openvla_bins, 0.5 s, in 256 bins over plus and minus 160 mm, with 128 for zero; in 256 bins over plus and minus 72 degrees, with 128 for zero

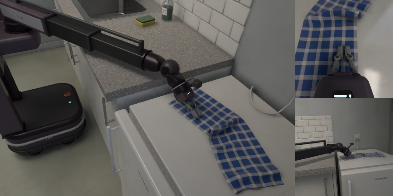R 183 60 855, 51 86 -2, -74 43 -52, 3. Camera 1473, 3 -75 -66

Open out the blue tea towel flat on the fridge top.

137 95 165 127 153 149 22
